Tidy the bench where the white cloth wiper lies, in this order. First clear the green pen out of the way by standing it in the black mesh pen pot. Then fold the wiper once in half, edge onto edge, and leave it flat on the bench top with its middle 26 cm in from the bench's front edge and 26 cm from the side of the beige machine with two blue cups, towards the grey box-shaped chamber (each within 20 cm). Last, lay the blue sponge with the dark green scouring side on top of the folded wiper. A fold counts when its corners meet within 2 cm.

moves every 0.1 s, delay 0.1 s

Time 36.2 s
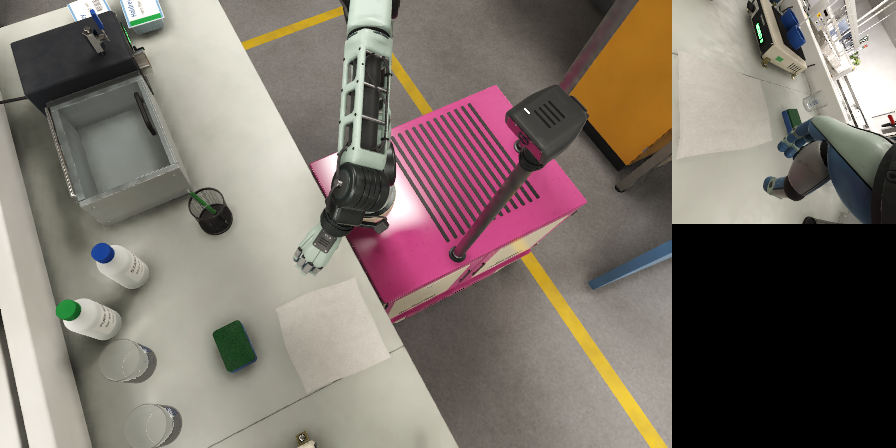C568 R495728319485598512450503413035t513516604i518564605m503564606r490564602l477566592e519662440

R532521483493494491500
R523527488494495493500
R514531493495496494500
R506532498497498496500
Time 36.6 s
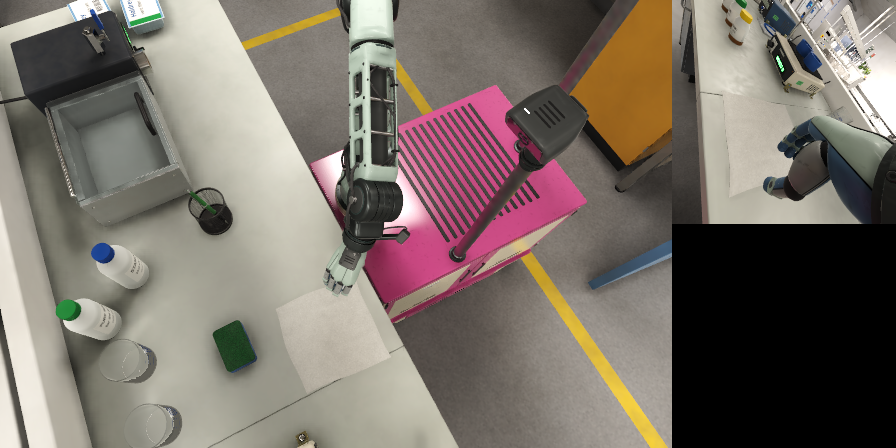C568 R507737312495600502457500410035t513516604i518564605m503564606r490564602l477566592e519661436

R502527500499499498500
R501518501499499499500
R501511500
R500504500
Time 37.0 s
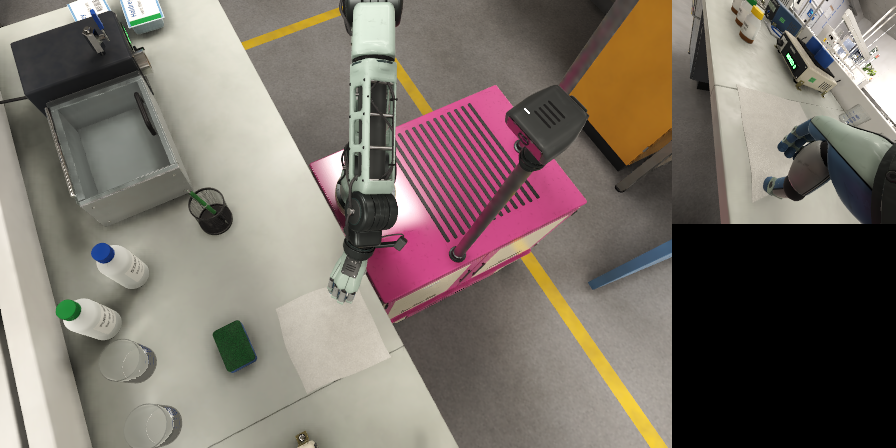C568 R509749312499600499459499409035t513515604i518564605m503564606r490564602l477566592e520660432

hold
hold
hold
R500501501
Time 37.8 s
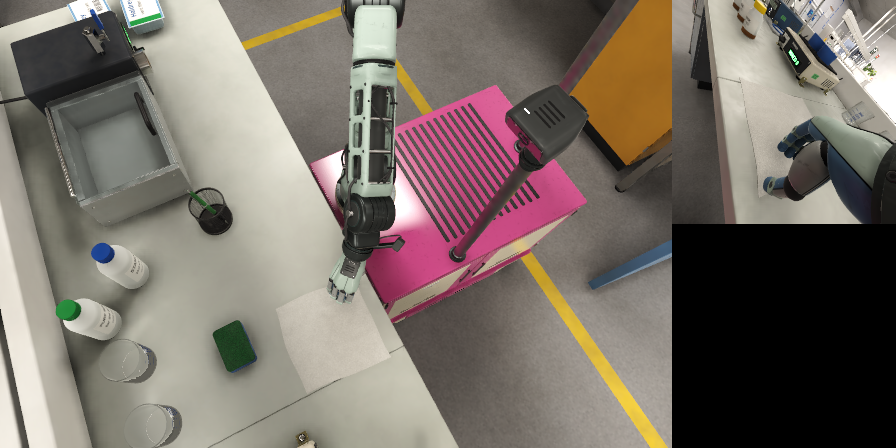C568 R508752312499600499459499409035t513515604i518564605m503564606r490564602l477566592e521659432

R500506502
R500503501
hold
hold
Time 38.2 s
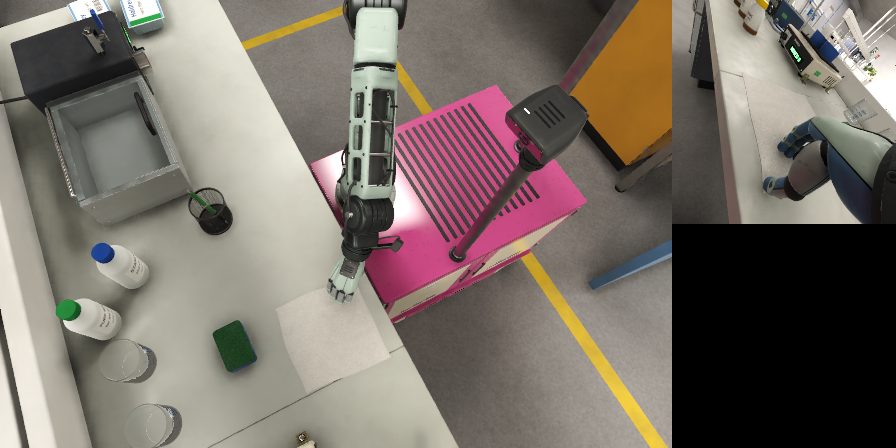C568 R508755313499600499459498409035t513515604i518564605m503564606r490564602l477566592e522659431

hold
R501501500
R501502500
R500503500
R500503500
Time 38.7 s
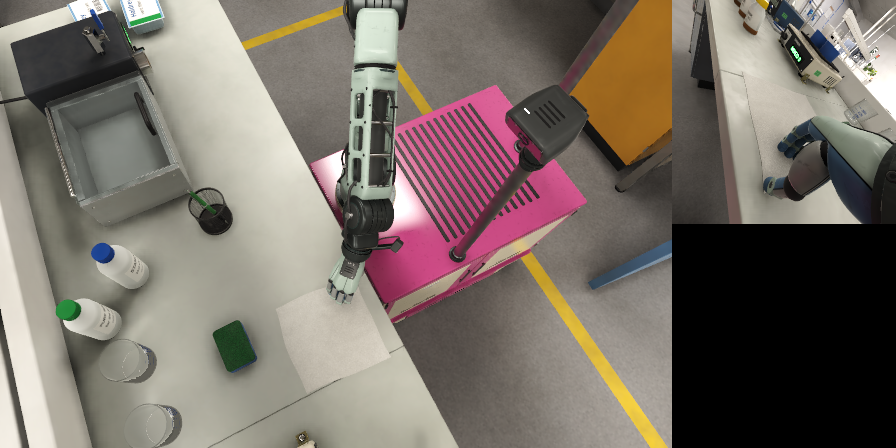C568 R508755313499600499460498409036t513515604i518564605m503564605r490564602l477566592e522659430

R501503501
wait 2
Rt500499501m500500499
hold
Rt500503501i500496500m500495500r500495500l500496500
Rt500504500i500495500m500496500
Rt500505500i500495500m500496501r500495500l500496500
R500503500t500505500i500495500m500495500r500495500l500495500
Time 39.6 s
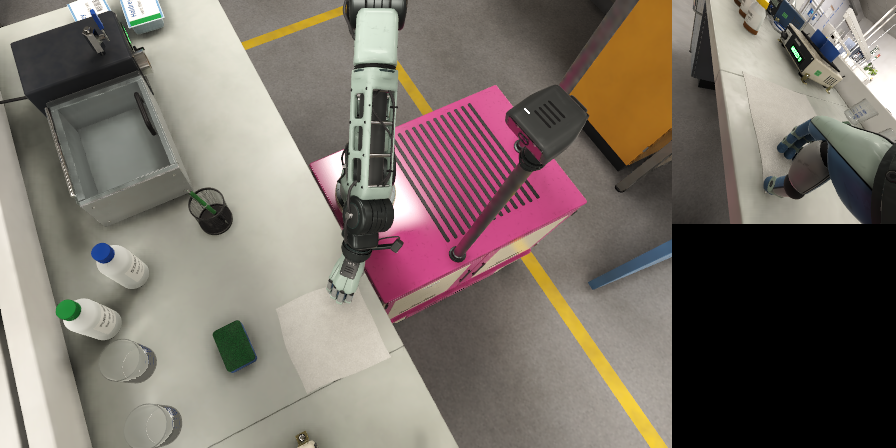C568 R508755313500600499460499409031t512516605i518561605m503561605r490561602l477563592e522659430

Rt500505500i500495500r500495500l500495500
Rt500505500i500495500m500495500r500495500l500495500
Rt500506500i500494500m500495500r500494500l500495500
R500502500t500506500i500494500m500495500r500495500l500495500
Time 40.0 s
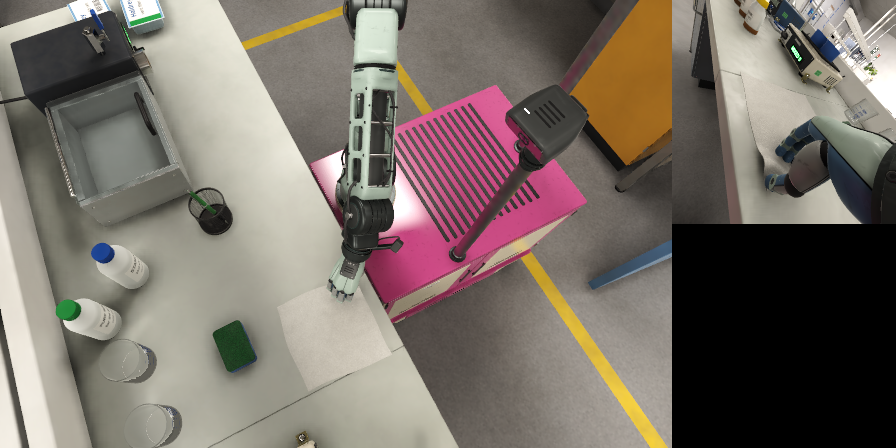C568 R508755313500600499460499409022t512520605i518555606m503555605r490554602l477557592e522659430

Rt501506500i500494500m500495500r500494500l500495500
R500503500t501506500i500494500m500495500r500494500l500495500
Rt501506500i500494500m500495500r500494500l500495500
Rt500507500i500494500m500495500r500494500l500494500
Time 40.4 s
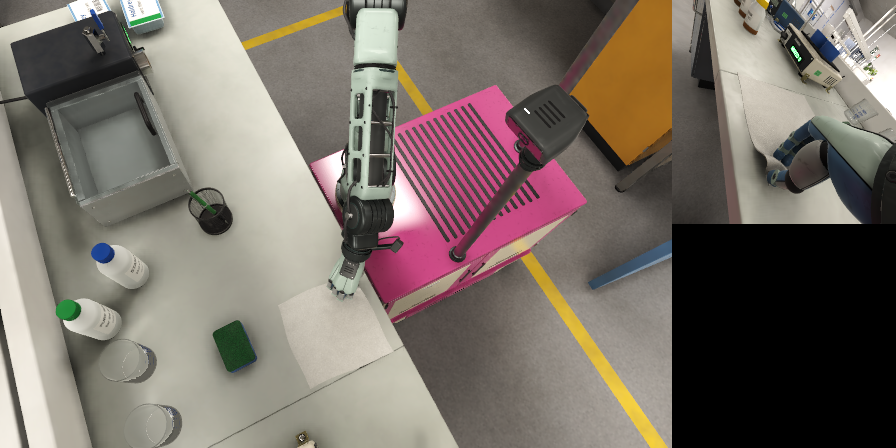C568 R508755313500600499460499409010t512525605i518548606m503549605r490547603l477551592e522659430

Rt500507500i500493499m500495500r500494500l500494500
Rt500507499i500493498m500495500r500494500l500494500
Rt500507499m500495500l501494500
Rt500504499m500494499l501495500
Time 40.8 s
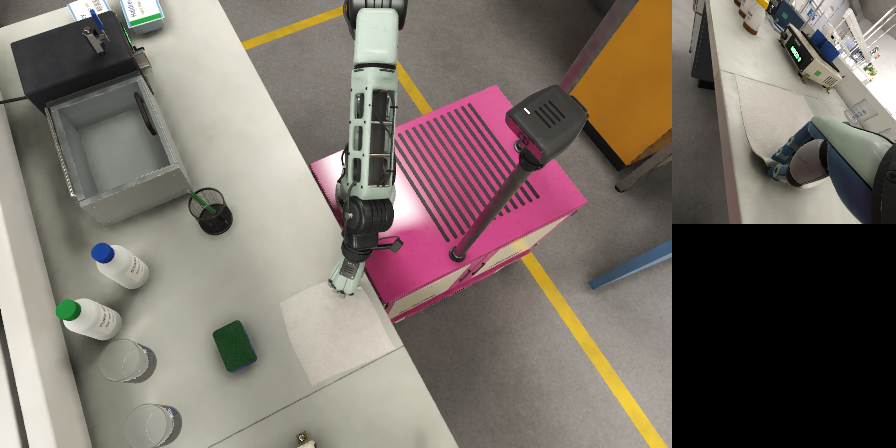C568 R508755313500600499460499409000t512530605i518542606m503543606r489540603l476544592e522659430

Rt501510497i499495498m500498499
Rt503523491i498488495m501495497
Rt505534482i497482491m501492495
R500502501t506536480i498479490m501491495
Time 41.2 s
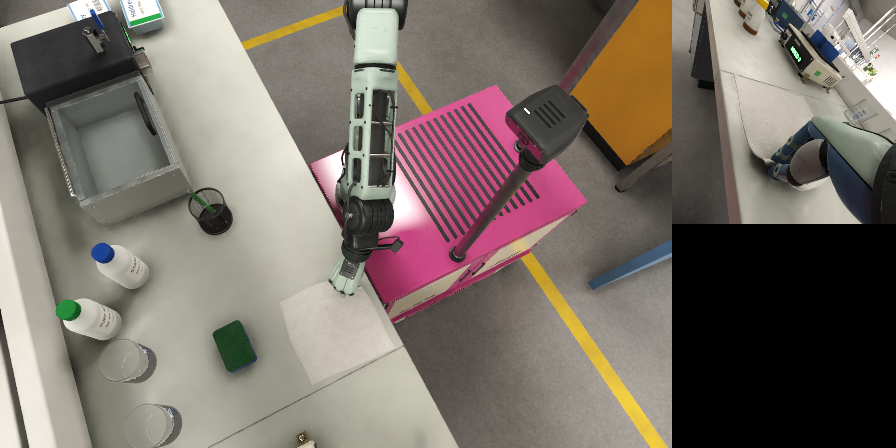C568 R508755313499600499460499409000t512531605i517543606m503542606r490539603l477540592e522659430

Rm500491494
Rt505535480
R501502500
hold
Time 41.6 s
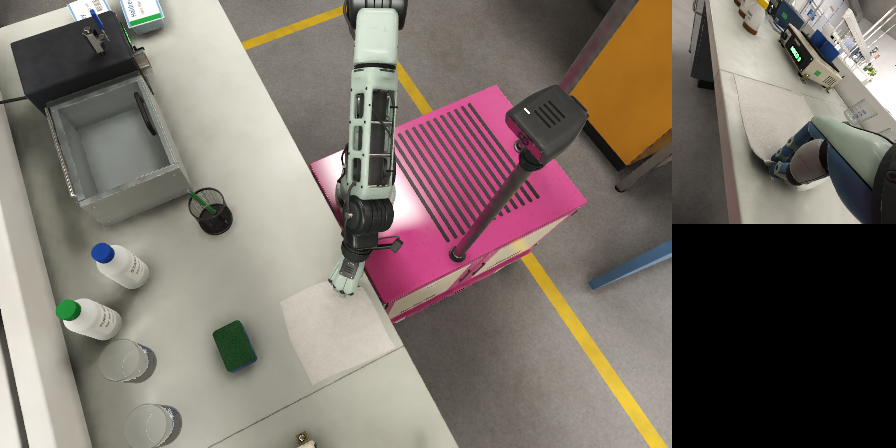C568 R508755313499600499460498409000t512532605i518542605m503542605r490539603l477540592e522659430

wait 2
Rm502491495
hold
R501500498
R501498495
R500493491500499500500
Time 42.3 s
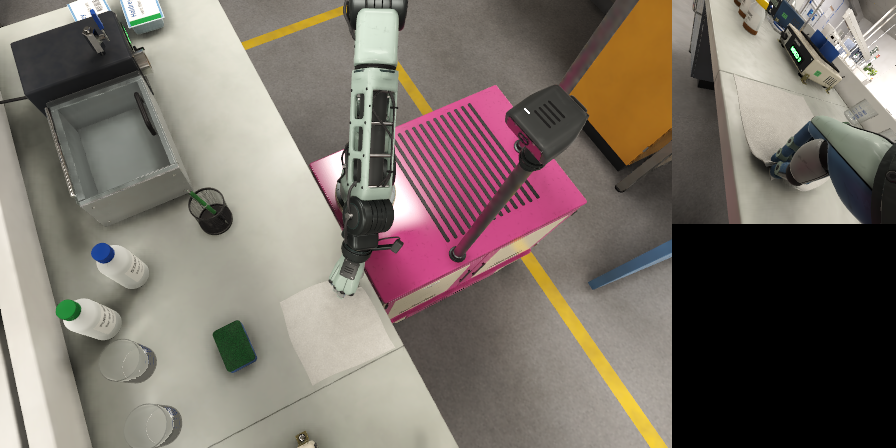C568 R508755312499600499460499409000t512532605i518542605m502542605r490539603l477540592e522659430

R498487486
R494483482499499500500
R490481480
R486483480500503500500
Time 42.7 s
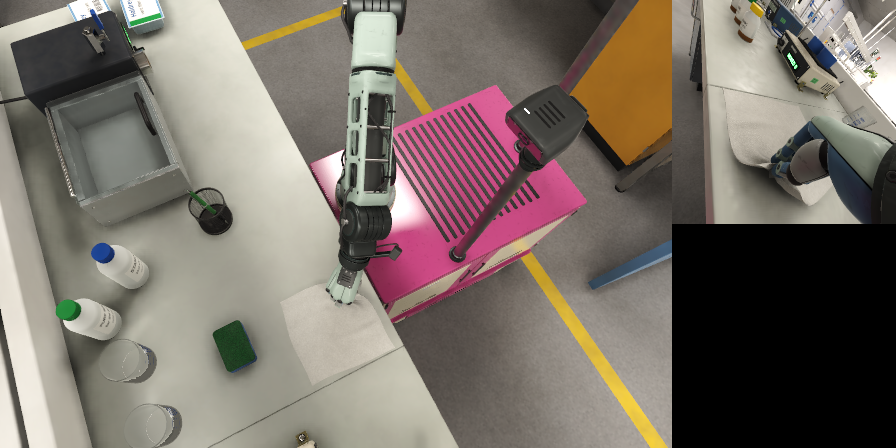C568 R505748305500600498461498408000t511534604i518541605m502542605r490539603l477540592e520658425

R482487479500507500500
R481492479500513500500
R482496479500518500500
R482499482500522501500
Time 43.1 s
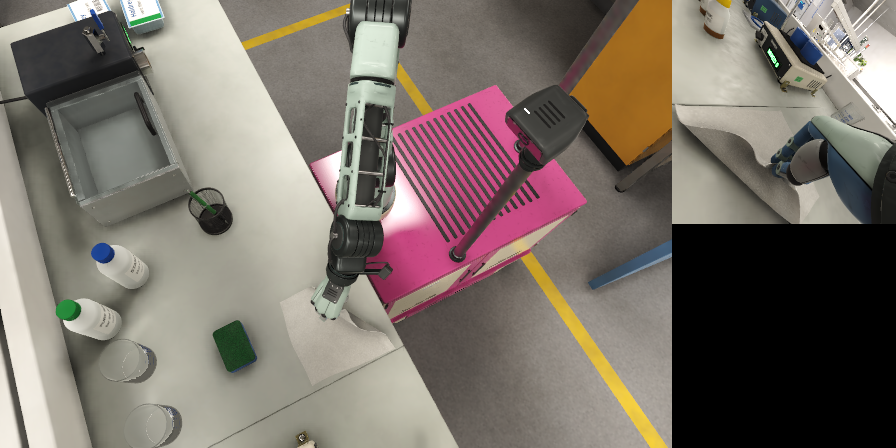C568 R498745297500600498448499415000t511534604i518541605m502542605r490539603l477540592e522657418

R482501486500524501500
R483501493500525501500
R484501499500525500500
R484500502499525500500m502490495
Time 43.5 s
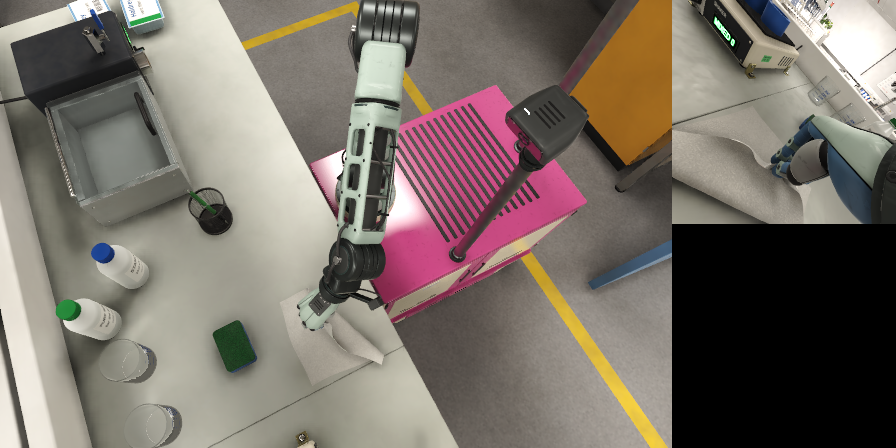C568 R490745292499600499421499439000t510534604i518541605m502542605r490539603l477540592e524656406

R485500504500525500500
R485501506500525501500
R485503507500526501500
R485505510500526500500t507533481
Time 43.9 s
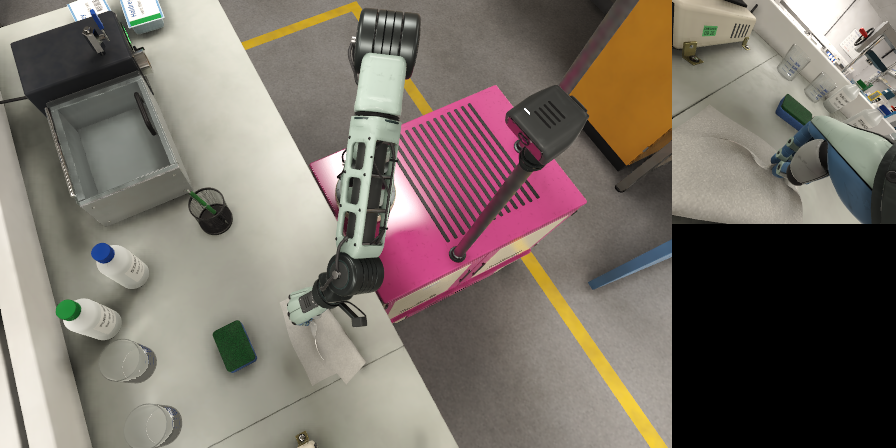C568 R483746294498600499404498473000t510534604i518540605m502542605r490539603l477540592e524657399

R486508512500525500500
R487510514501523500500
R489509514501520500500
R492507511500515500500
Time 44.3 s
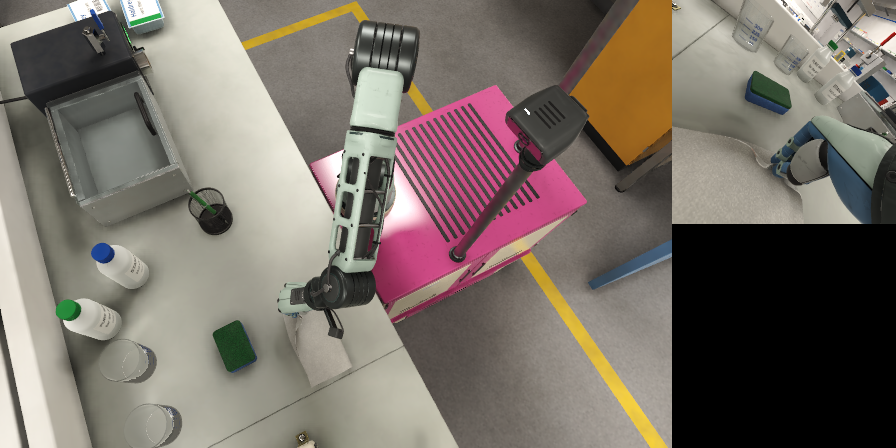C568 R476750300498600500401498512000t510534604i518540605m502542605r490539603l477540592e523657391

R495505507500510500500t507533481
R498502504501505500500
hold
hold
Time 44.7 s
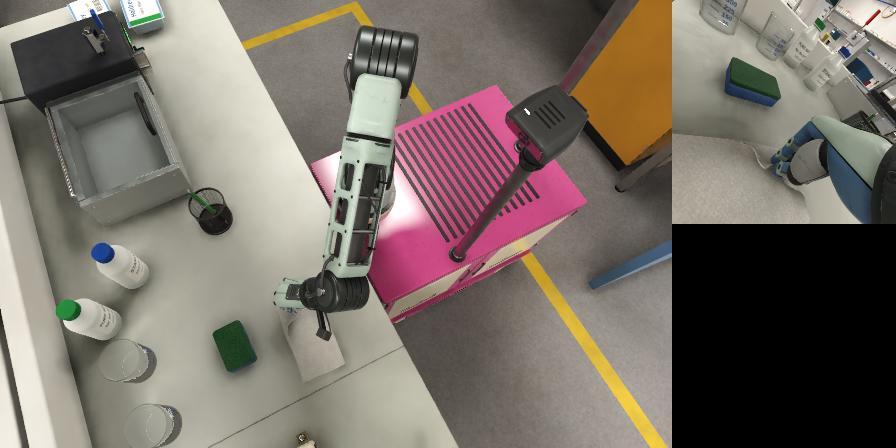C568 R475752302499600501402498522000t510534604i518540605m502542605r490539603l477540592e522657389

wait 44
Rt506526487i498488494m502494496r499503500l499504500
Rt504505497i500503499m501505499r499515502l497513501
Rt503487500i500517500m501516500r499520500l498522501
Rt502483501i499518501m501513500r500515500l500517500
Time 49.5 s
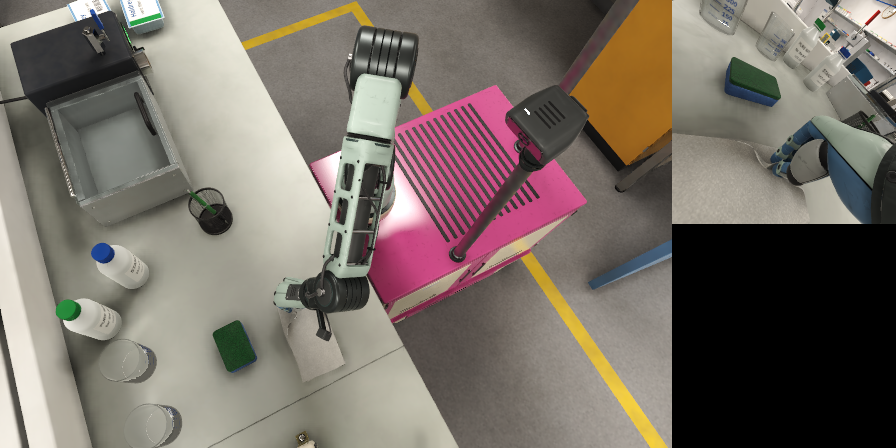C568 R475752302499600501402498522000t511534603i519545605m502548605r488550604l475551593e522657389

Rt502480501i498519500m501514500r501507499l502509499
Rt500490501i499509500m501507500r501505499l502505499
Rt500497500i500502500m500503500l501503499
Rt500501500
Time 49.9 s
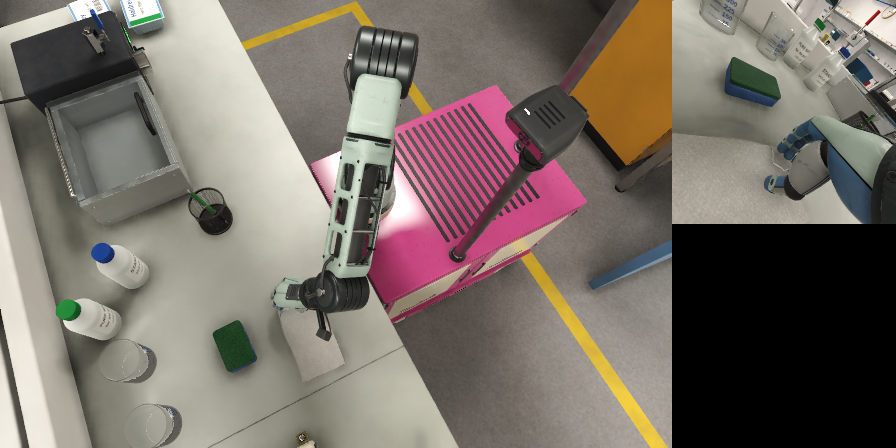C568 R475752302499600501402498522032t513517605i517562605m503561605r489560602l477562592e522657389

hold
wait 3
R498501501499500501500
R495502503500500502500
R492502505500500503500
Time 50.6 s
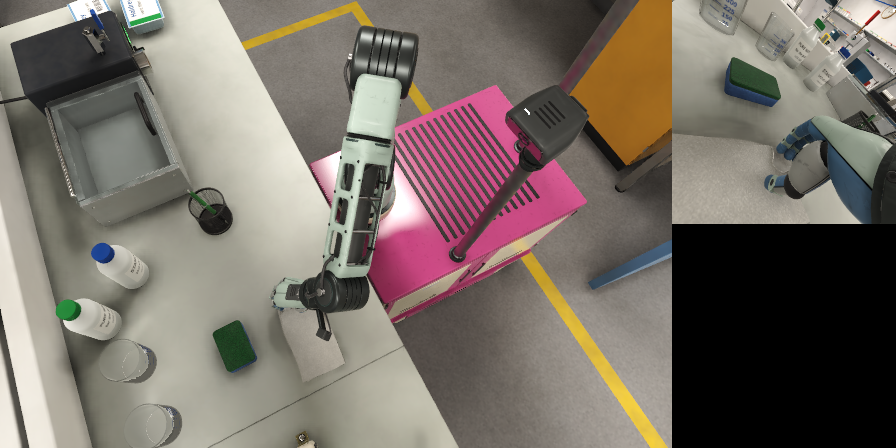C568 R474752302498600500402498522030t513518604i518561606m503561605r489561602l477563592e522658389

R489502506
R487502506500500501500
R486501506
R486500506
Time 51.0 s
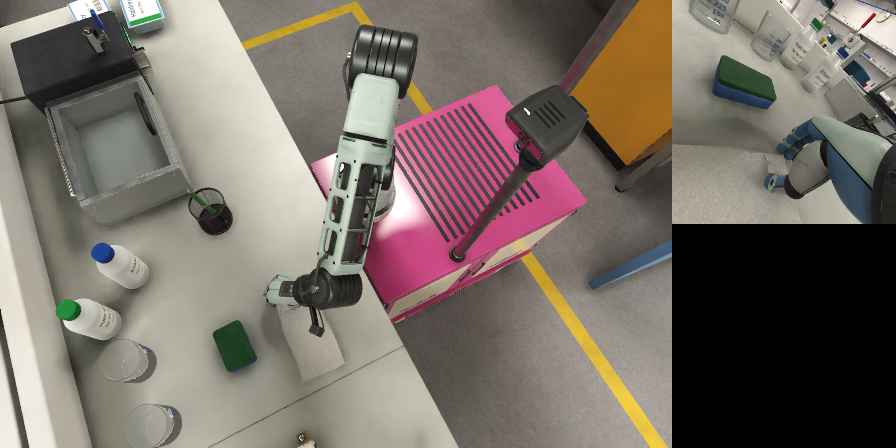C568 R469754305495600501402495522030t513518604i518561606m503561605r489561602l477563592e521657390

R487500506
R491500505
R494500504
hold
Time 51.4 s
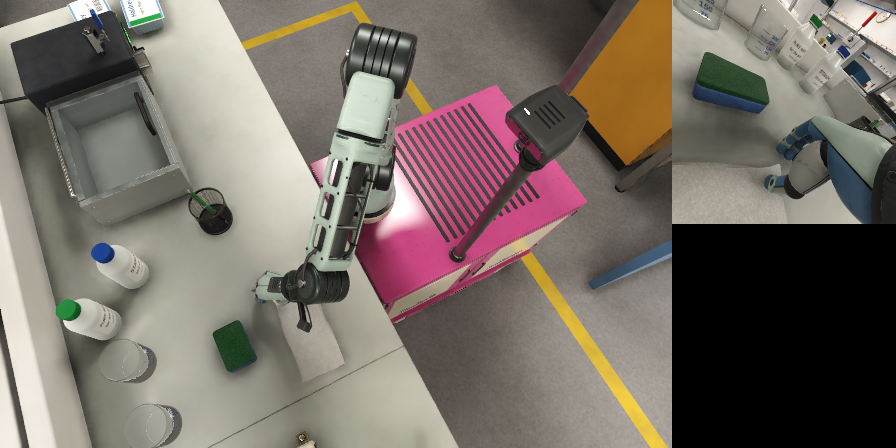C568 R464754307495600501402495522030t513518604i518561606m503561605r489561602l477563592e521657390

hold
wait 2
R501500500
R500501501
R500502501
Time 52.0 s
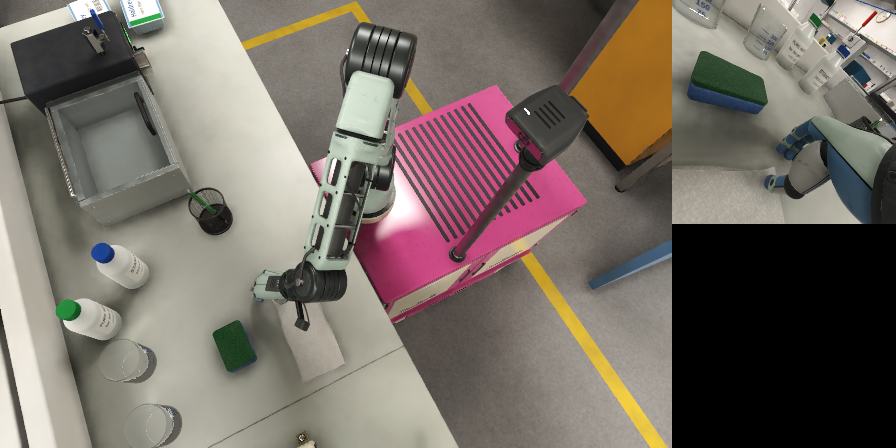C568 R463754307495600501402495522030t513518604i518561606m503561605r489561602l477563592e521657390

hold
R501501500
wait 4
R500498501
R501495501
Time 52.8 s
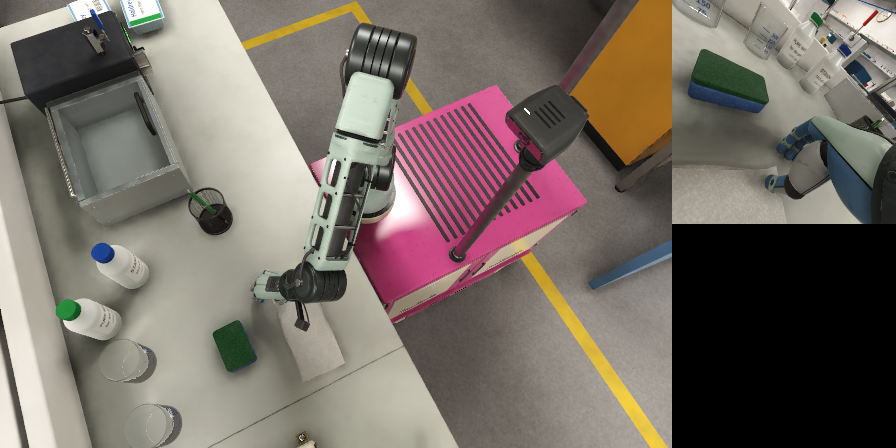C568 R463755307495600501402495522029t512518604i518561606m503561605r489561602l477563592e521657390

R501488500
R501482500
R501480501
R501481500
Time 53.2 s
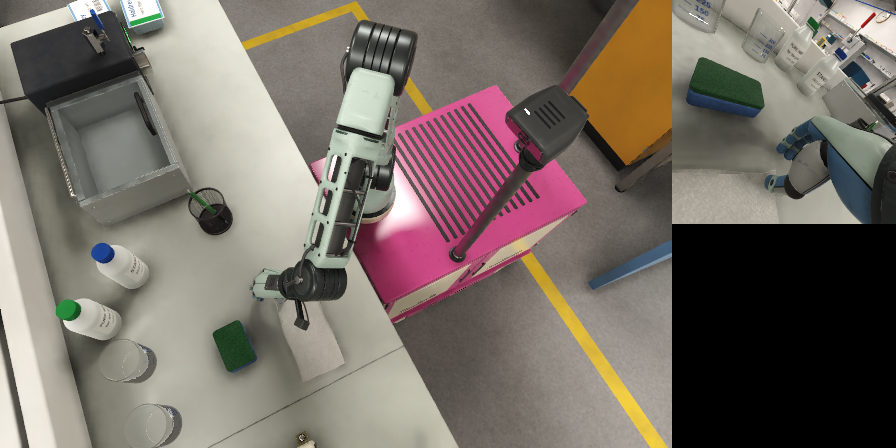C568 R463751307495600501402495522030t512518604i518561606m503561605r489561602l477563592e521657392

R500485500
R500490500
R501495501
hold
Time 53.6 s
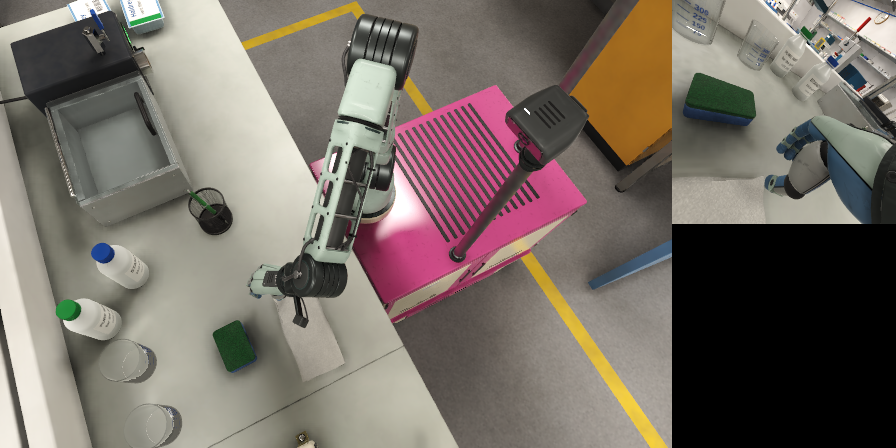C568 R463744307495600501402495522030t512518604i518561606m503561605r489561602l477563592e522657395

hold
hold
R498498496500498500500t500492500i500508500m500508500r500508500l500507500
R495497491500494500500t500484500i500516500m500516500r500516500l500513500
R491496484500489500500t500476500i500524500m500524500r500520501l500518497
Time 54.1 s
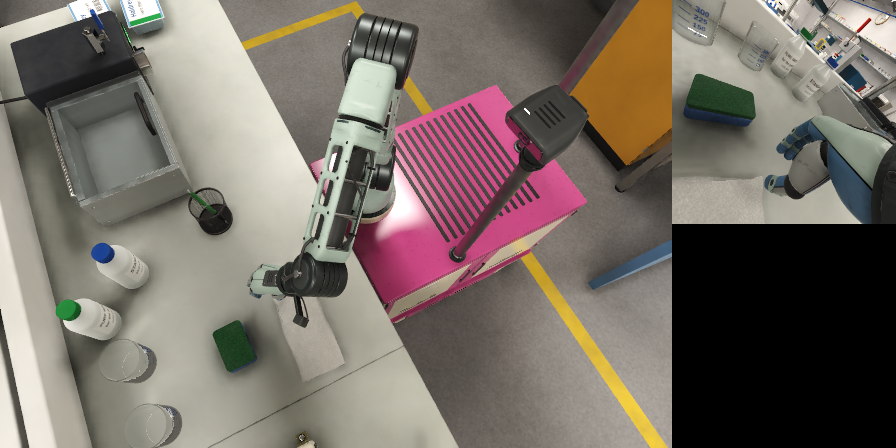C568 R463744307495600501402495520032t512517604i518562606m503562605r489562602l477564592e522657395

R487494477500484499500t500482500i500517500r500518500l500514496
R483492471500480499500i500509499l500509496
R480492467500477499500t500497499
R480492467500477498500
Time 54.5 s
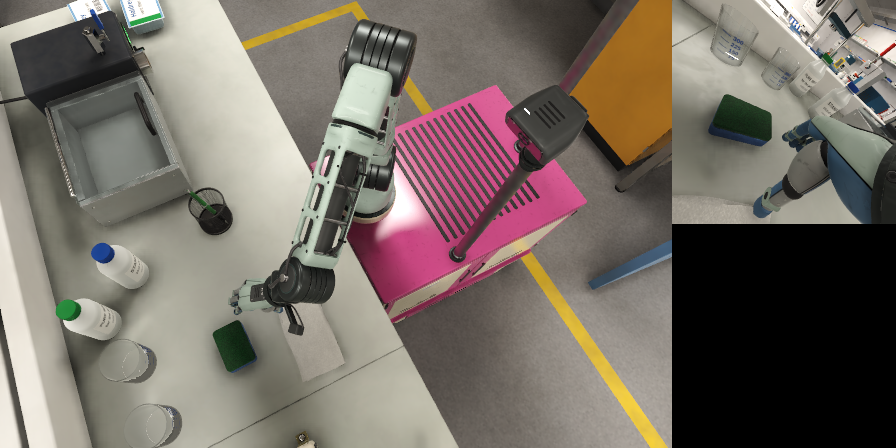C568 R457742297496600500400496498078t512494605i518585606m503585605r489584603l477581589e520657391

R481494468500477498500
R484497473500481499500
R488501479500485499500
R493504488499491500500
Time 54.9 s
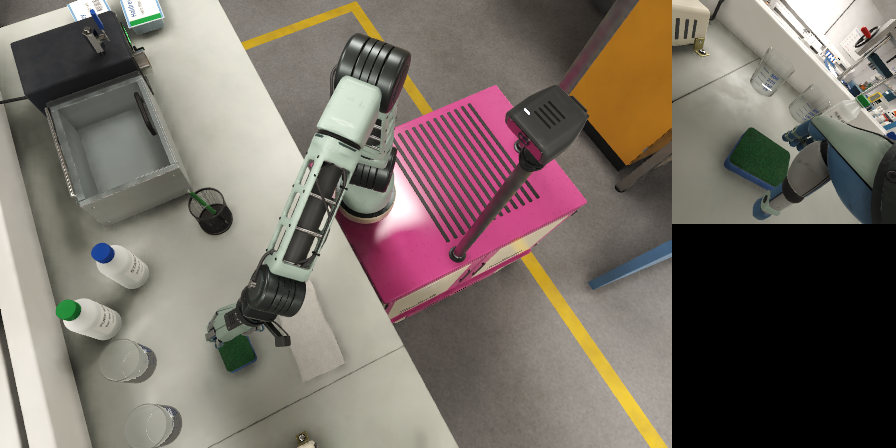C568 R447740283499600501407499463079t512493604i518584606m503586605r489586602l476585588e516659382

R497504496499496500500
R500502499500498500500
hold
hold
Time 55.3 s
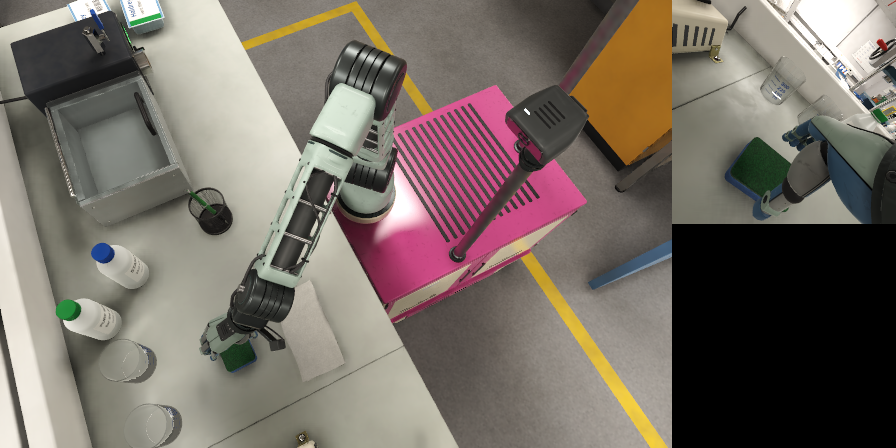C568 R446742280499600500410500457079t512493604i518584606m503586605r489586602l476585588e515659381

hold
R501502501
R501505500
R501511500
R501516501
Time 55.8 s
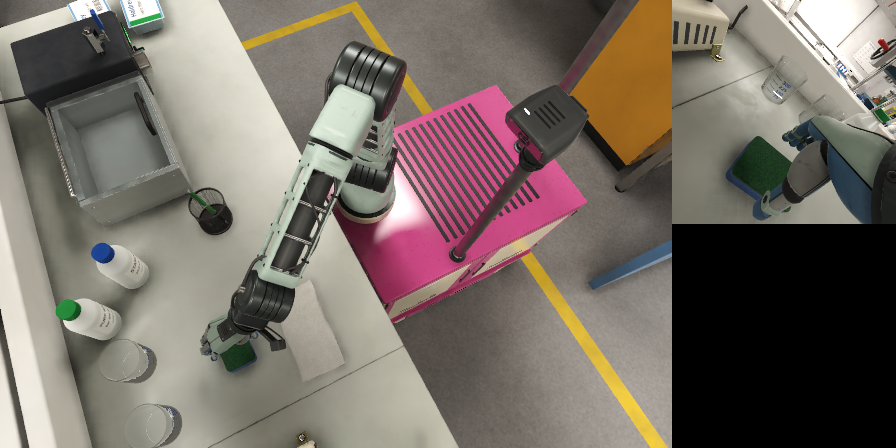C568 R446744280499600500410499457079t512493604i518584606m503586605r489586602l476585588e514660380

R501518501500500499500
R501517500
R501513501
R501507501
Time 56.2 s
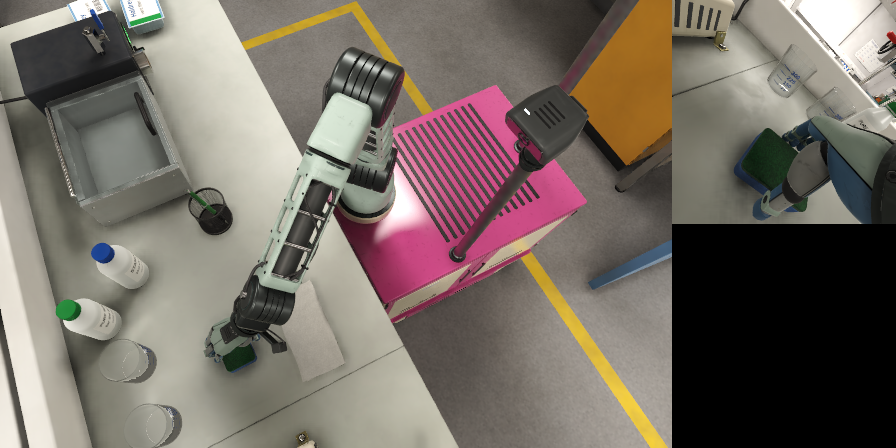C568 R446751280500600500410500457079t512493604i518584606m503586605r489586602l476585588e514660378

R501503500
R501501500i500501499
hold
Rt500506500i500499499m500496500r500496500l500497502
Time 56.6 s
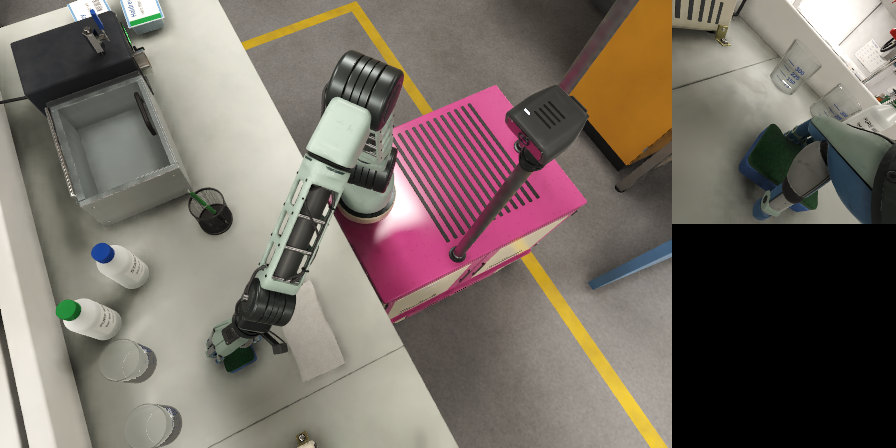C568 R446753280500600500410500457079t512493604i518584606m503586605r489586602l476585588e513661377

Rt500514500i500492499m500488500r500489500l501490504
Rr500489500
Rt500506500i500494499m500488500r500489500l500492503
Rt500505500i500493499m500495500r500496500l500495501
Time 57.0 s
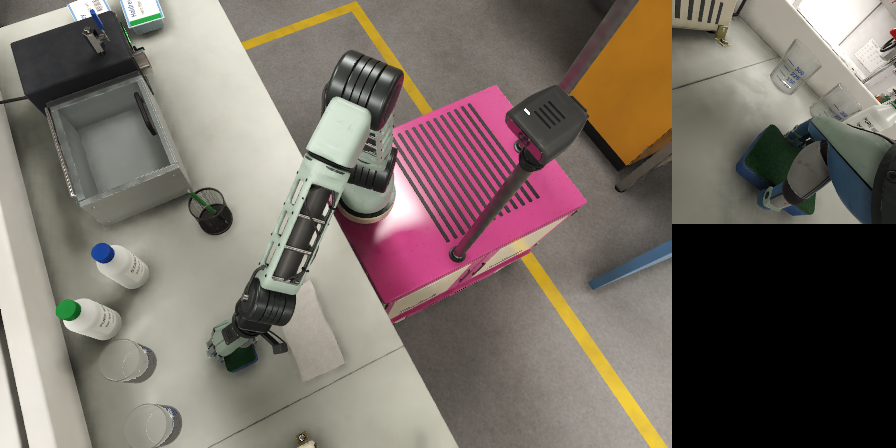C568 R446753280500600500410500457060t513504604i517577606m503577605r489577602l477577591e513661377

Ri500495500m500495500r500495500
Ri500495500
Rt500510500r500495500l500497500
Rt501523498i500490500m501494499l500497500
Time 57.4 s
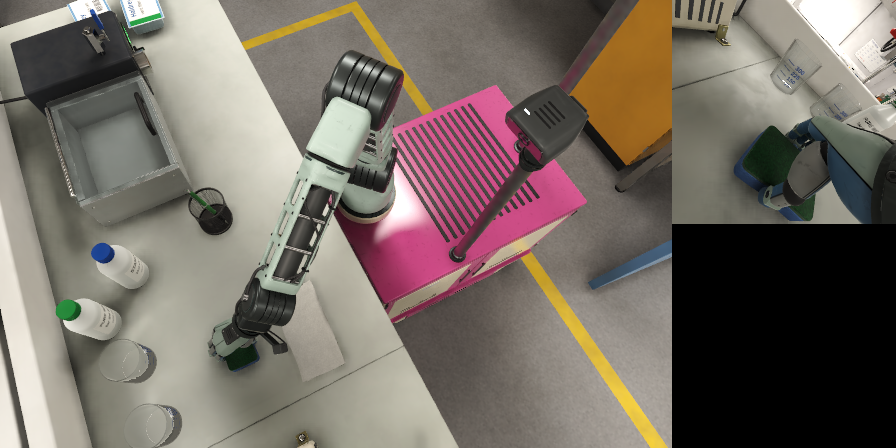C568 R446753280500600500410500457055t513504604i518573605m503572605r489572602l477572592e513661377

Rt502536493i500483498m501491498r500496500l500497500
Rt502533492i500482498m501490498r500495500l500497500
Rt501522495i500487498m500491499r500492500l500494500
Rt500511498m500492500r500490500l500492500
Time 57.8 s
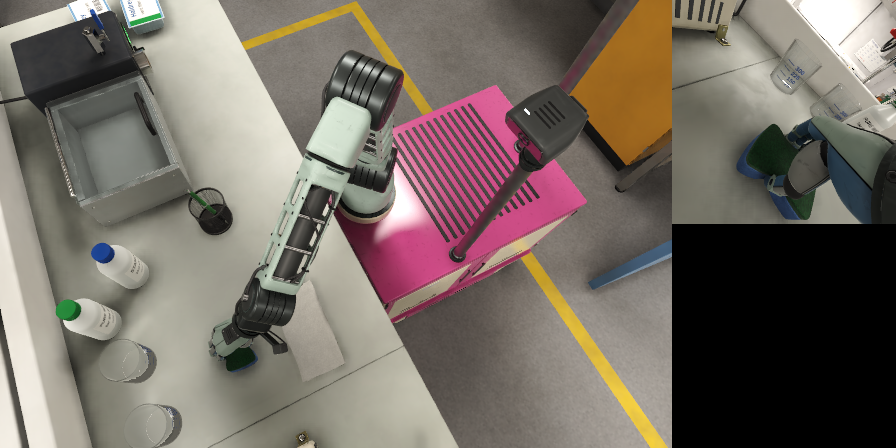C568 R446753280500600500410500457029t515523603i518564605m504566604r489568603l477568592e513661377

Rt499505499i500493499m500494500r500491499l500492500
Rt498504500i500495500r500492499l500494500
Rt498504499i500496500m500497500l500496500
R501498501t498503499i500497500m500498500
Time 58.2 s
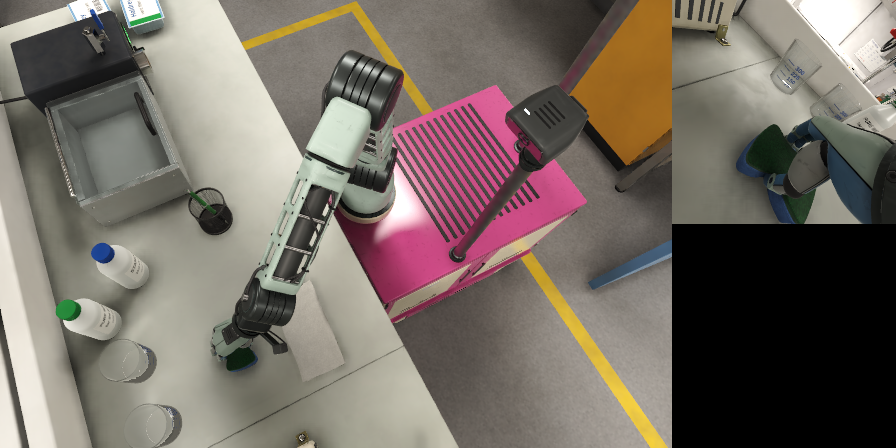C568 R446753280500600500410500457031t515518604i517563605m504562605r489561602l476561592e513661377

R501495501t498504499i500497500
R502492501499500500500t499505500i500498500
R504485501t499506500m500499500
R508479503
